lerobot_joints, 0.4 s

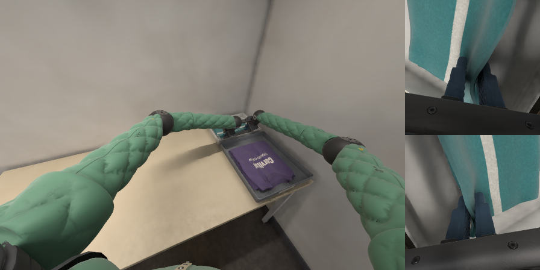R joints 71 28 -88 54 81 -45 -92, 1086 -234 35, 43 23 -88, 77 42 48, 8. L joints 77 6 -103 59 54 -70 4, 993 -61 35, 43 23 -87, -77 -41 -48, 16. Torso joints 779. Base. Camera 153 8 745, 74 10 -66, 13 -99 0
{"right_j1.pos": 71.3, "right_j2.pos": 27.8, "right_j3.pos": -88.4, "right_j4.pos": 53.6, "right_j5.pos": 81.0, "right_j6.pos": -45.0, "right_j7.pos": -92.2, "right_grip.pos": 8, "left_j1.pos": 76.6, "left_j2.pos": 5.9, "left_j3.pos": -103.1, "left_j4.pos": 59.3, "left_j5.pos": 54.1, "left_j6.pos": -69.9, "left_j7.pos": 4.3, "left_grip.pos": 15, "t1.pos": 778.8, "forward.pos": 0.0, "left.pos": 0.0, "turn_left.pos": 0.0}

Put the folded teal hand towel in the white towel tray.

{"right_j1.pos": 71.3, "right_j2.pos": 28.3, "right_j3.pos": -88.7, "right_j4.pos": 54.5, "right_j5.pos": 80.4, "right_j6.pos": -45.3, "right_j7.pos": -91.4, "right_grip.pos": 22, "left_j1.pos": 76.4, "left_j2.pos": 6.1, "left_j3.pos": -102.9, "left_j4.pos": 60.1, "left_j5.pos": 54.0, "left_j6.pos": -70.2, "left_j7.pos": 4.8, "left_grip.pos": 22, "t1.pos": 778.8, "forward.pos": 0.0, "left.pos": 0.0, "turn_left.pos": 0.0}
